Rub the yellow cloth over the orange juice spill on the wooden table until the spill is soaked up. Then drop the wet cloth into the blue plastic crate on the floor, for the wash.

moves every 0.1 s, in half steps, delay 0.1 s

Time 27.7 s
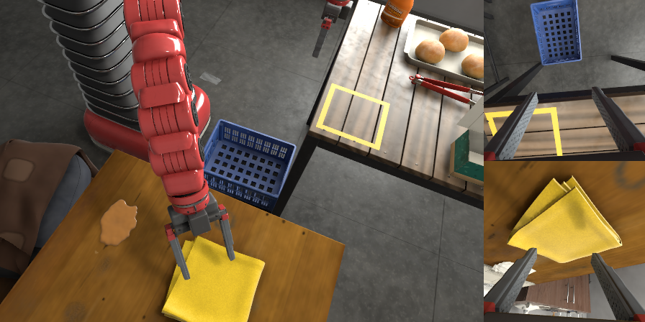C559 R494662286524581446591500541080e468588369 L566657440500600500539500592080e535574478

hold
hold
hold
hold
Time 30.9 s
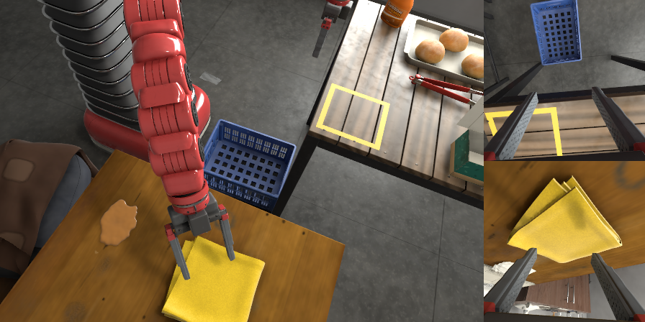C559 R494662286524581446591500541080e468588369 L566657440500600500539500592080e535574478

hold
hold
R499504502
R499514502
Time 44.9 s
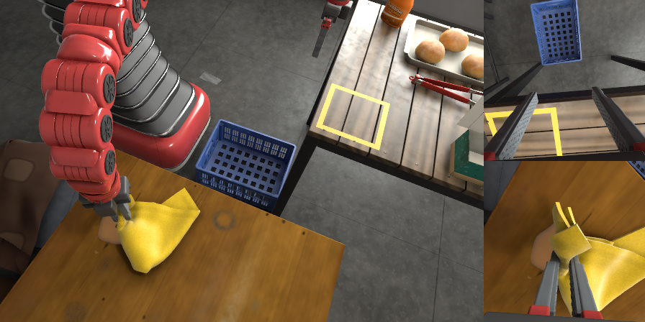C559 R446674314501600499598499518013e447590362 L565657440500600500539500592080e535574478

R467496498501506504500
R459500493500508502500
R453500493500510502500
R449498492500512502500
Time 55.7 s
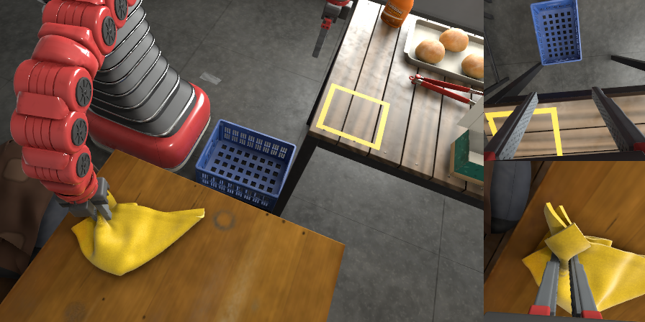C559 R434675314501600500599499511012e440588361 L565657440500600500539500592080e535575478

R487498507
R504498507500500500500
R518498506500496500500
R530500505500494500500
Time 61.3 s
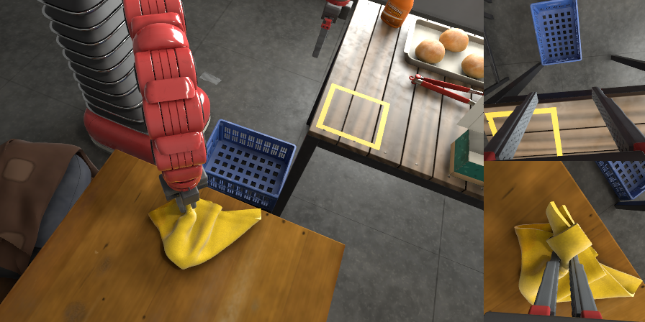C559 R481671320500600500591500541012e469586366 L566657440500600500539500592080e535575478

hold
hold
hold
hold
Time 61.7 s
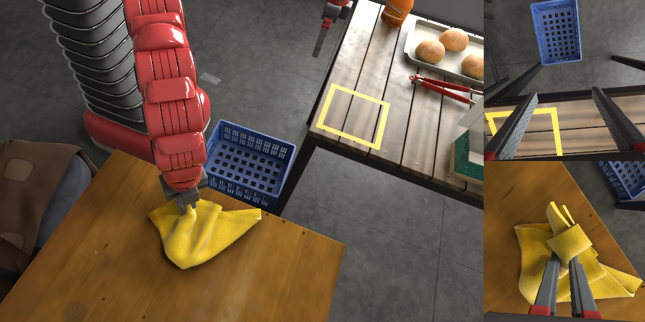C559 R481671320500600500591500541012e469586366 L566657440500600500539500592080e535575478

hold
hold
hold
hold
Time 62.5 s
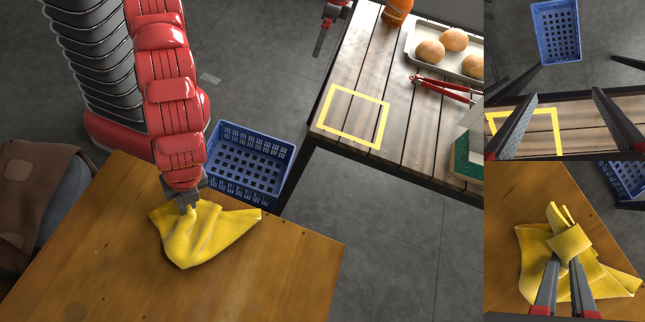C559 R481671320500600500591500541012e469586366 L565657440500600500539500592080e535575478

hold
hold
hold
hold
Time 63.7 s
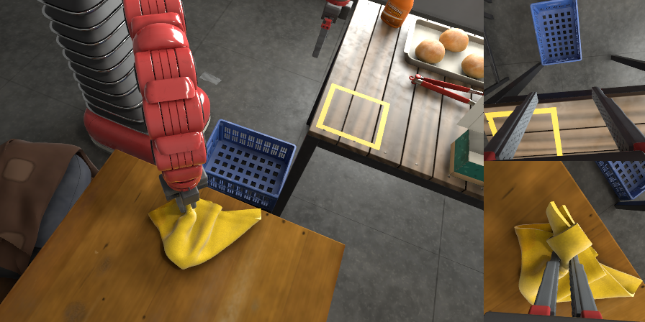C559 R481671320500600500591500541012e469586366 L566657440500600500539500592080e535575478

hold
hold
hold
hold
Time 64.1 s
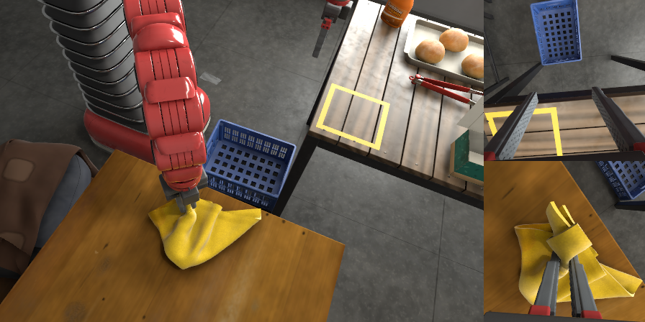C559 R481671320500600500591500541012e469586366 L566657440500600500539500592080e535575478

hold
hold
hold
hold
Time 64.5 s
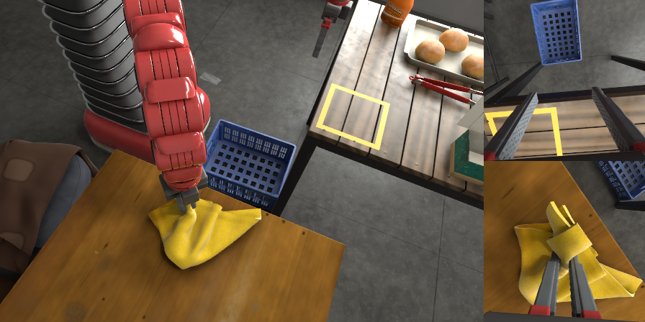C559 R481671320500600500591500541012e469586366 L566657440500600500539500592080e535575478

hold
hold
hold
hold
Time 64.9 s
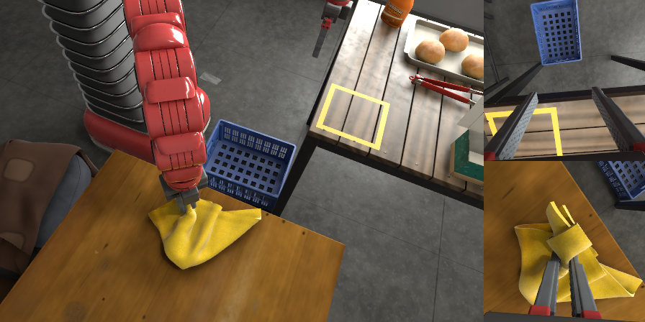C559 R481671320500600500591500541012e469586366 L566657440500600500539500592080e535575478

hold
hold
hold
hold
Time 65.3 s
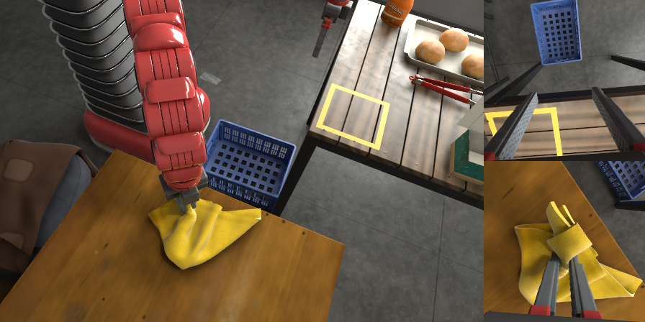C559 R481671320500600500591500541012e469586366 L565657440500600500539500592080e535575478

hold
hold
hold
hold
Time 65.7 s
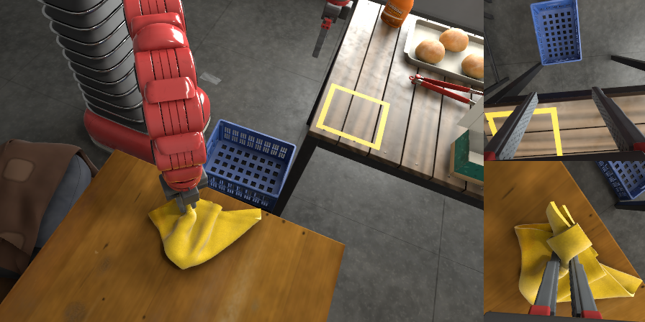C559 R481671320500600500591500541012e469586366 L565657440500600500539500592080e535575478

hold
hold
hold
hold
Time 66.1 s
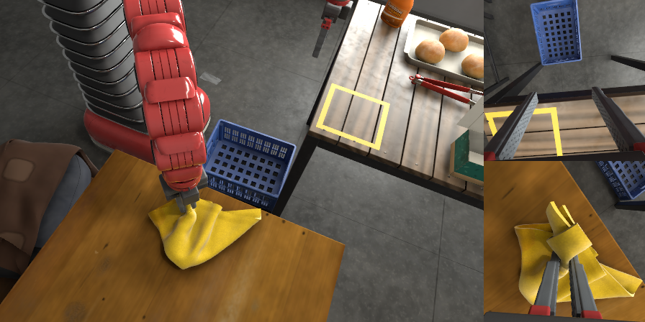C559 R481671320500600500591500541012e469586366 L566657440500600500539500592080e535575478

R499484504
R498472509502498500500
R499456513e506482507 Le501506498
R498446517502496501500e507480511
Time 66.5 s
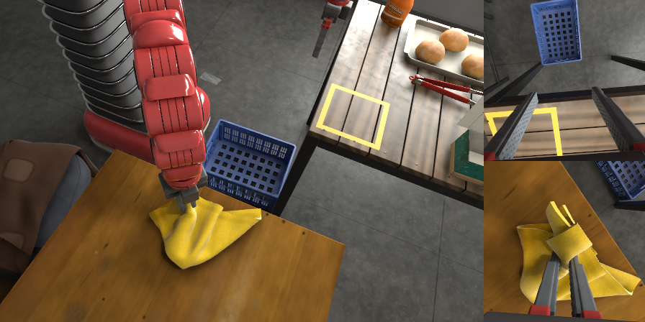C559 R481669320500600500591500541012e469584367 L566657440500600500539500592080e535575478

R503436520505496503500
R507430527505496503500
R510430535507494504500
R517434545507492504500
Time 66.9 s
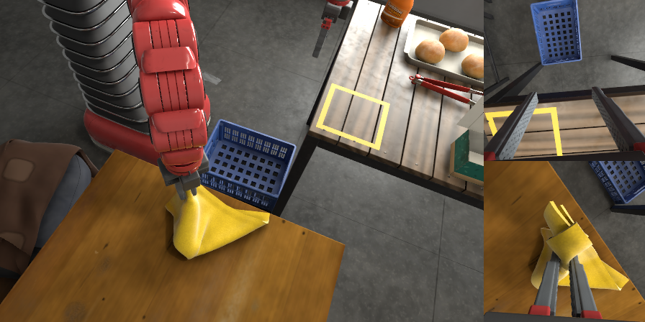C559 R481658323500600502591500542012e471578370 L566657440500600500539500592080e535575478

R528442557510490506500
R542450570510490506500
R553462582510488508500
R558474587510488508500e558488552
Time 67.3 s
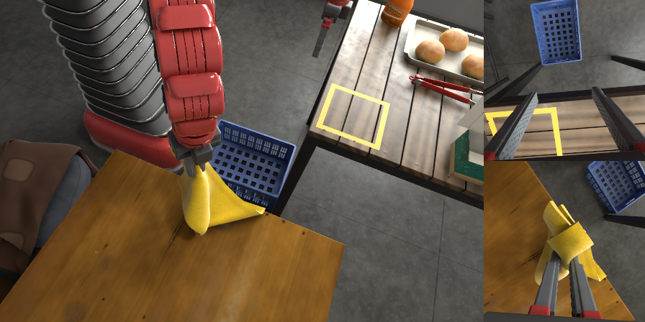C559 R485648331498600505589500545012e476573376 L566657440500600500539500592080e535575478

R561492582508488506500e553490551
R558512577508488506500
R555530573505488505500
R554540571505488505500
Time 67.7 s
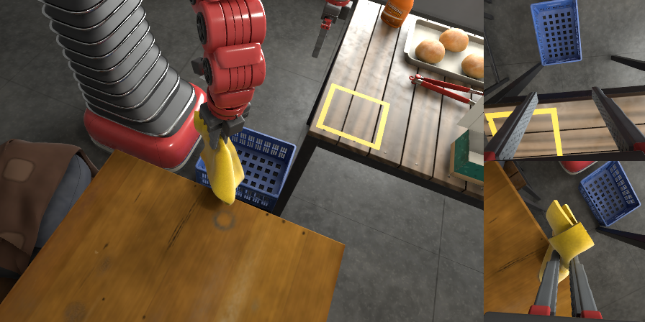C559 R497646347492599511585501552012e486572386 L565657440500600500539500592080e535575478

R550554570503490505500
R546560569503490503500
R541560566500490502500
R537558561498490500500
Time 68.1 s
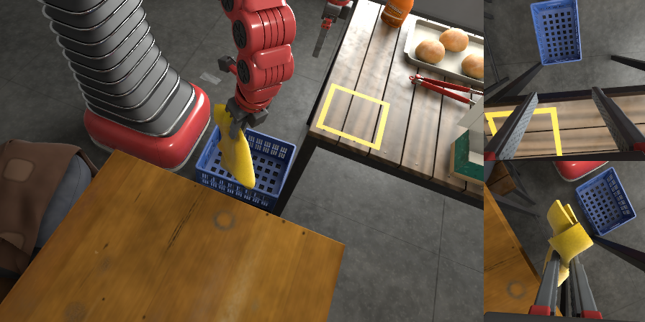C559 R507656360488598513582503557012e493577395 L566657440500600500539500592080e535575478

R536562555498492499500
R533566552498492499500
R532570548498492499500
R527574551498492499500
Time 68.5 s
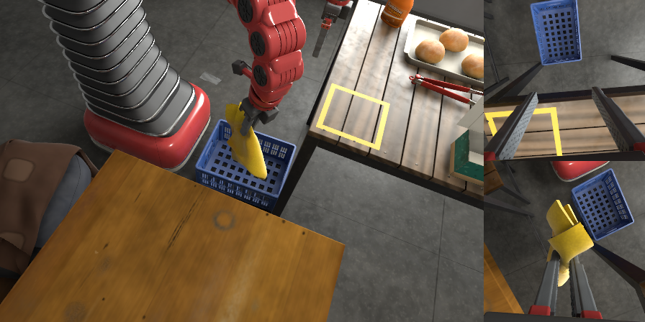C559 R514668371487598512579503561012e498583402 L566657440500600500539500592080e535575478

R524576556498492499500
R521576561498492499500
R519574563498492499500
R521570563497492497500
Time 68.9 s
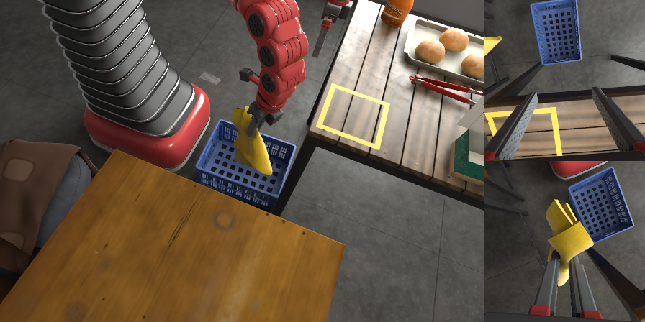C559 R519683381486598510576504565012e502590408 L566657440500600500539500592080e535575478

R519568561497490497500
R518568557497490497500
R518570557497490495500
R515572560497490495500
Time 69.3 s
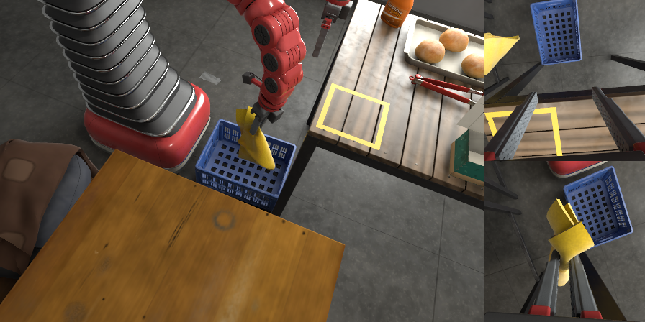C559 R522695391486599508573504568012e506597415 L566657440500600500539500592080e535575478

R511572563497490495500
R510568566496490493500
R512566567496490493500
R511564571496488493500
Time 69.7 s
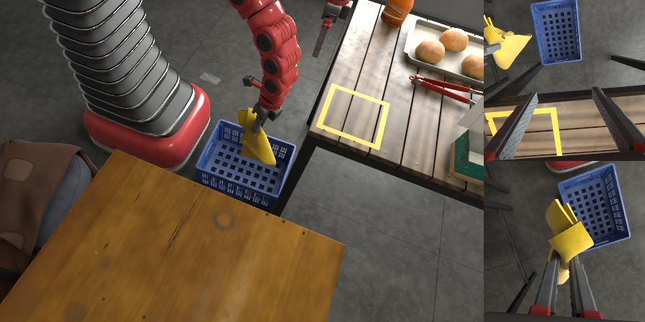C559 R526711403489599505569504572012e509605422 L566657440500600500539500592080e535575478

R513558573496488493500
R510556576498488492500
R507552579499488494500
R509550578498486492500
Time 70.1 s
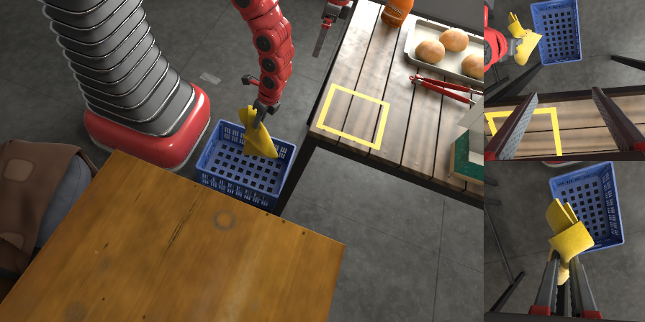C559 R528723417492600502564503577012e511612431 L566657440500600500539500592080e535575478

R507546581498486492500
R507544581498486492500
R502542578499486494500
R500538570501486494500
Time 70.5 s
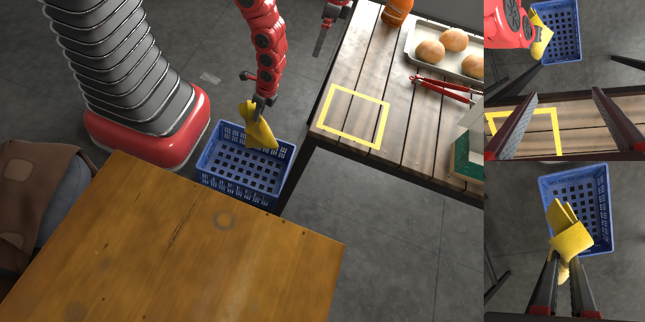C559 R530733432496600500558502581012e512619442 L566657440500600500539500592080e535575478

R498532558501488494500
R498524550501490494500
R497516538
R498512527501494498500
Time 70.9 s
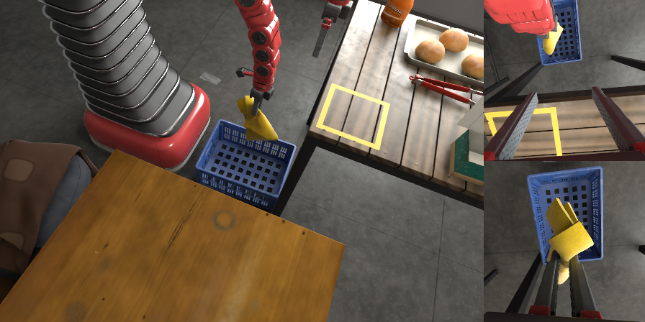C559 R530739442499600500553501585012e511625451 L566657440500600500539500592080e535575478

R498506517
hold
hold
hold
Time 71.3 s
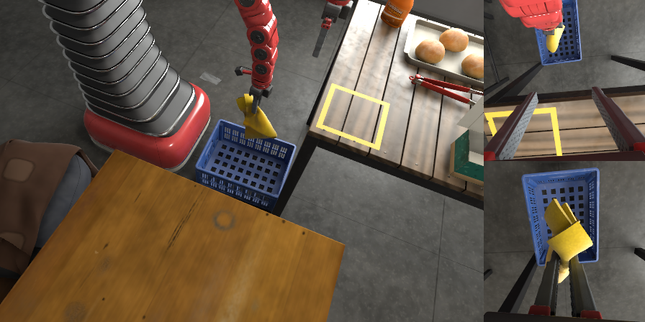C559 R530742447500600500551500586012e511626454 L566657440500600500539500592080e535575478

hold
hold
R499498496
hold
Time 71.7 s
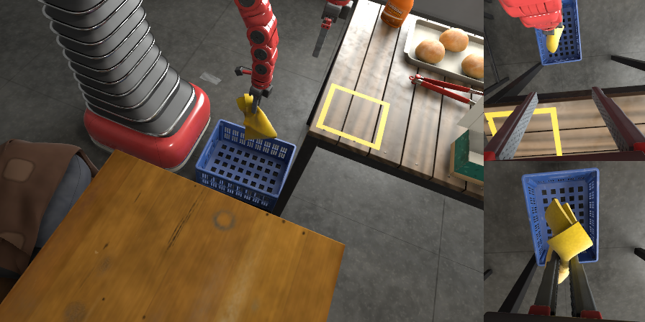C559 R530742447500600500551500586012e511626453 L566657440500600500539500592080e535575478

hold
hold
hold
hold
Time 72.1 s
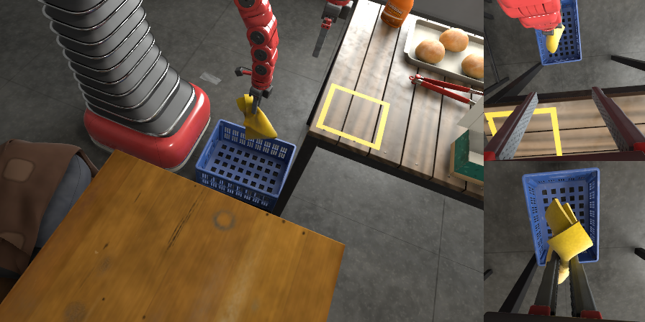C559 R530742446500600500551500586012e511627453 L566657440500600500539500592080e535575478

hold
R498498500
hold
hold
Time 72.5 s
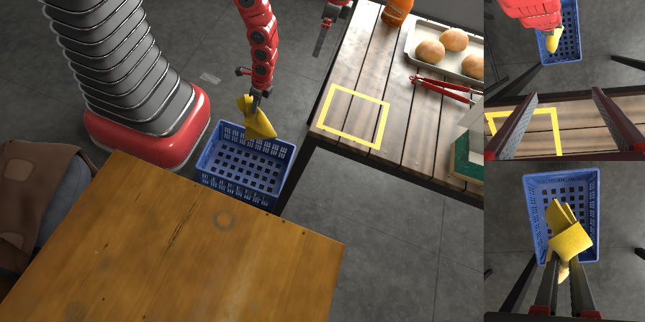C559 R530742446500600500551500586012e511627453 L566657440500600500539500592080e535575478

hold
hold
hold
hold
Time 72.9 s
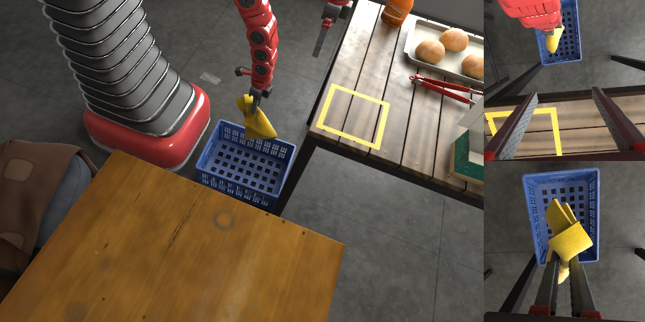C559 R530742446500600500551500586012e511627453 L566657440500600500539500592080e535575478

hold
hold
hold
hold
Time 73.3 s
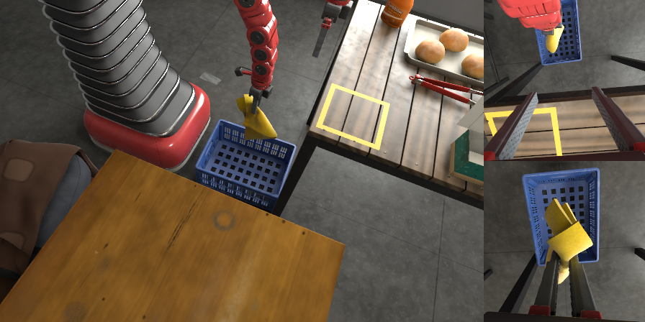C559 R530742446500600500551500586012e511627453 L566657440500600500539500592080e535575478

hold
hold
hold
hold
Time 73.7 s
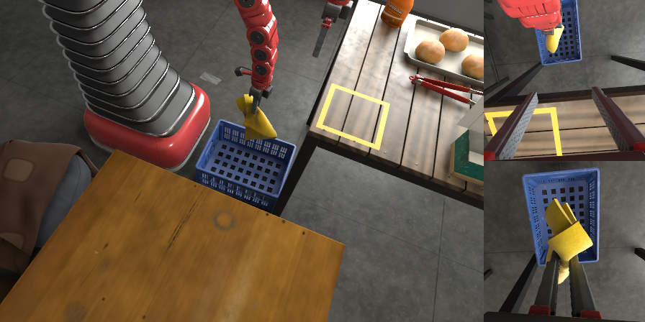C559 R530742446500600500551500586012e511627453 L566657440500600500539500592080e535575478

hold
hold
R500504500 L498504500
R500516500e497522505 L498516500e501520498
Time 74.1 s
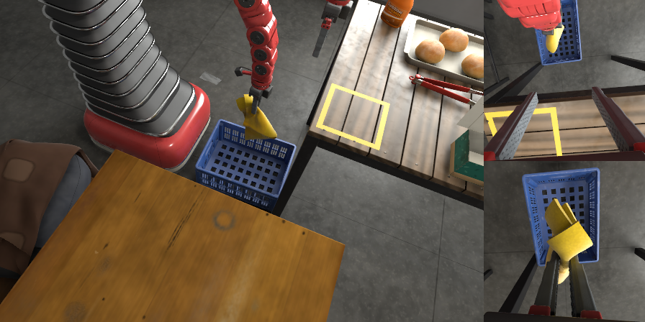C559 R530742446500600500551500586012e511627453 L566657440500600500539500592080e535575478

R500532500500498498500e499538504 L496532501e501536498
R500546500e500550502 L499546502e502552500
R500556502e498562500 L498556500e502560500
R498560500e496568501 L498560500e503562497
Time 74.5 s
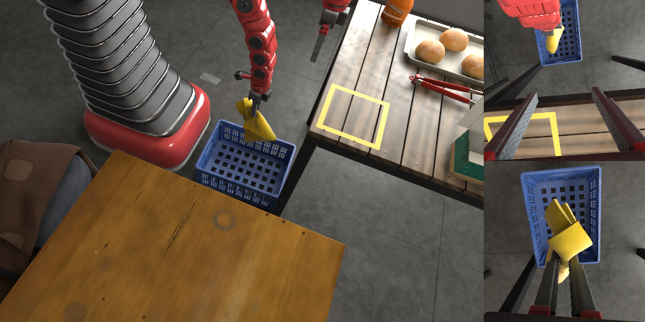C559 R530747446501600500551500586012e511632454 L565662440500600500539500592080e535580478

R498556500e496564501 L498556500e501560498
R500552500e498558499 L498552500e501558498
R500548502e500554500 L498548500e501556498
R500550500e500556500 L498548500e501556498
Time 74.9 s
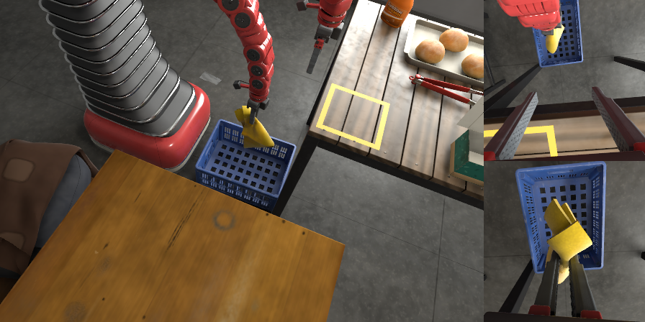C559 R529759446500600500551500586012e510644454 L565674440500600500539500592080e535591478

R500548500e500554498 L500548500e502556500
R500546500e501552498 L498546500e502554500
R500538500e506540499 L498538500e502548500
R500524500e506530499 L498524500e504534501
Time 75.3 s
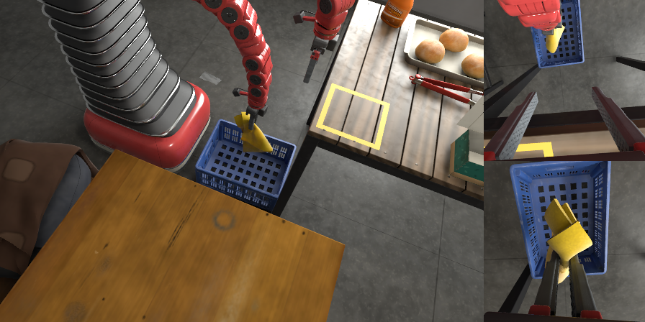C559 R530768446500600500551500586012e510654454 L566683440500600500539500592080e535601478

Re502516500
hold
hold
hold
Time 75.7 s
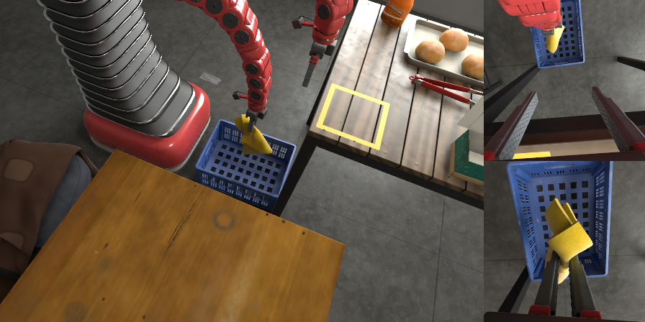C559 R530772446500600500550500586012e511657454 L566687440500600499539500592080e535604478

hold
R498498500500500500540
R498498500500500500540
R498498500500500500540
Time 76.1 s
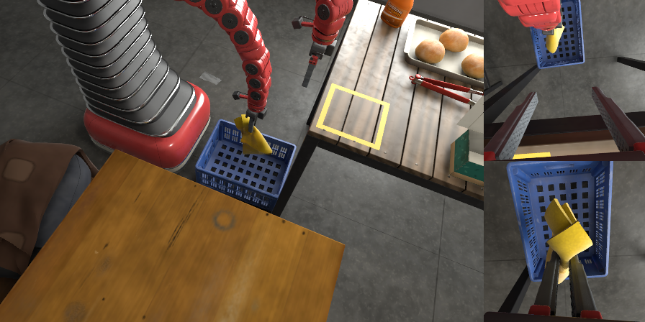C559 R530772446500600500551500586012e511657454 L566687440500600500539500592080e535605478

R500498500500500500540
R500498500500500500540
hold
hold
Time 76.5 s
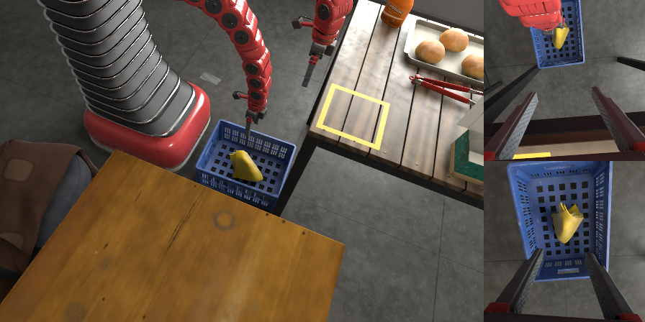C559 R530772447500600500551500586069e511657454 L566687440500600500539500592080e535605478

hold
hold
hold
hold
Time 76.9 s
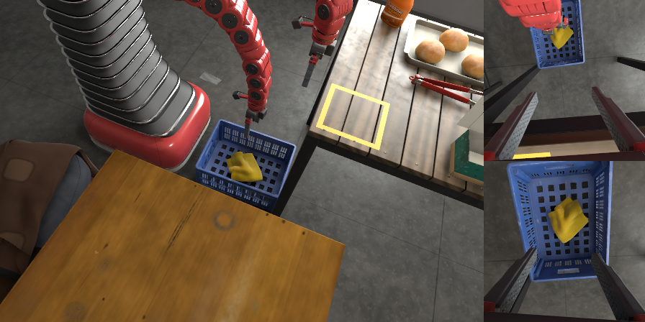C559 R530772447500600500551500586080e511657454 L566687440500600500539500592080e535605478

hold
hold
R498492500e501496496 L498490500e502496500
R498482500e501486496 L498480500e502486500
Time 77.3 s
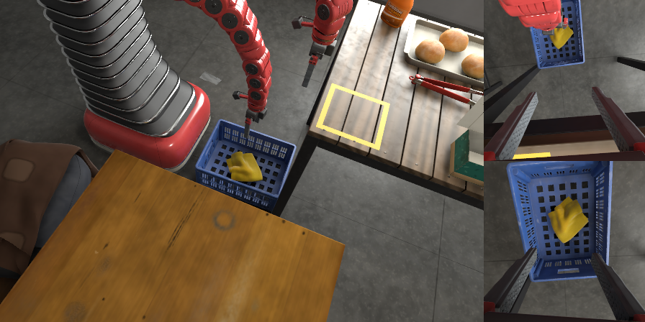C559 R530772447500600500551500586080e511657454 L566687440500600500539500592080e535605478

R500468500e500474498 L499468502e502474500
R498456500e500464500 L497458503e502464500
R498446500e502450500 L496446501e502454500
R498442500e504446499 L498442499e501452498
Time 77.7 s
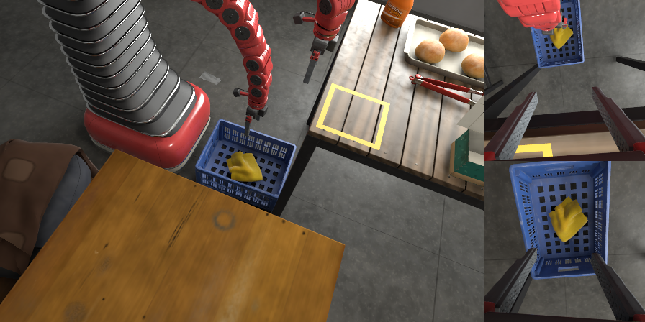C559 R530767446500600500551500586080e511652454 L566682440500600500539500592080e535600478

R498450500e502454500 L498448500e501458498
R500460500e500466500 L498458500e501466498
R500462500e500470500 L498462500e502470500
R500460500e498466500 L498460500e502468500
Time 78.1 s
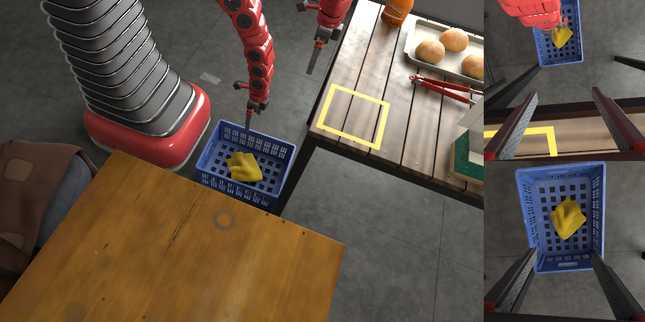C559 R529758446500600500551500586080e512642453 L566673440500600500539500592080e535591478

R500456500e498464500 L498456500e502464500
R498454500e498460500 L497454503e501460498
R498454500e500458500 L496454501e504458499
R498454500e500460500 L498454500e501460498
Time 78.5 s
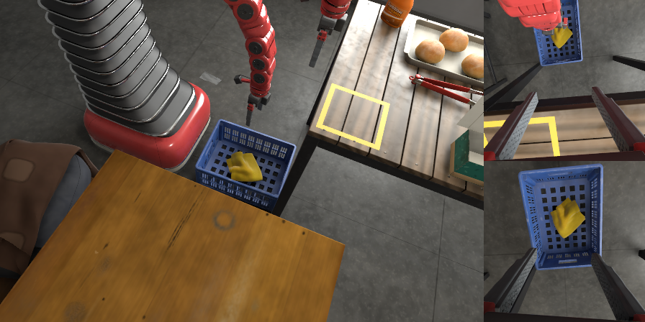C559 R530750446500600500551500586080e511635453 L566665440500600500539500592080e535583478

R500458500e498466500 L498458500e501464498
R500456500e498462500 L498456500e501462498
R500456500e500462500 L498456500e502462500
R498460500e500464500 L498458500e504464499
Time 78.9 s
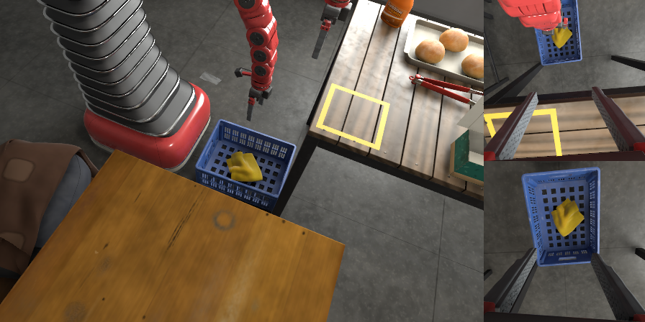C559 R530742446500600500551500586080e511627453 L566657440500600500539500592080e535575478

R498464500e498470500 L498464500e501470498
R498464500e498470500 L498464500e501470498
R500462500e498470500 L496462501e502468500
R500456500e500462498 L497454503e502462500
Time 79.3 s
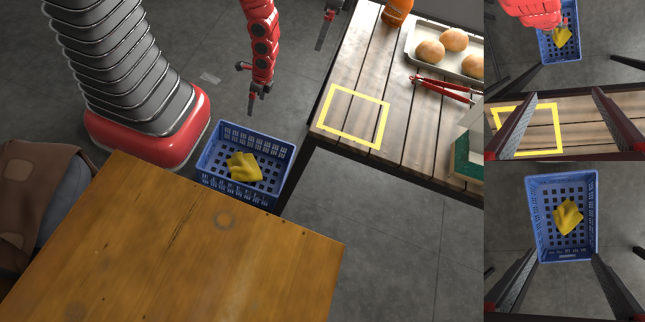C559 R529735446500600500551500586080e511620454 L566650440500600500539500592080e535569478

R500454500e500460498 L499454502e502460500
R498456500e500462500 L498456500e503462497
R498460500e498466500 L498458500e501464498
R498462500e498470500 L496462501e501468498
